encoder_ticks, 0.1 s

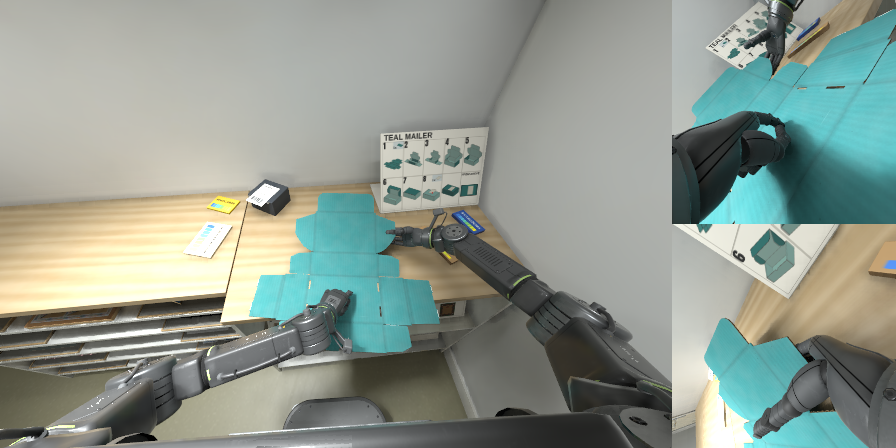R joints 36 43 -52 65 127 -40 45, 590 -191 951, 10 100 0, 67 -7 -74, 81, tips 13 -10 103, 17 89 104, 4 90 105, -11 90 102, -23 87 86. L joints 22 25 -74 110 -9 -62 56, 382 -30 860, 14 -7 -99, -88 45 -15, 0, tips 28 -66 80, 24 -93 102, 5 -34 54, -8 -31 49, -18 -32 45. Torso joints 842. Base. Head -3 48. Camera 131 -5 1510, 67 -3 -74, -5 -100 0
2463,2537,1459,2793,3493,1588,2562,81,13,-10,103,17,89,104,4,90,105,-11,90,102,-23,87,86,2298,2335,1207,3302,1949,1340,2684,0,28,-66,80,24,-93,102,5,-34,54,-8,-31,49,-18,-32,45,842,0,0,2048,2014,2594

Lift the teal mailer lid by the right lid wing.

2446,2574,1461,2875,3484,1622,2583,81,13,-10,103,17,89,104,4,89,105,-10,90,103,-23,87,86,2300,2331,1207,3296,1958,1333,2681,0,28,-65,79,22,-86,104,5,-34,54,-9,-31,50,-18,-32,45,842,0,0,2048,2012,2594
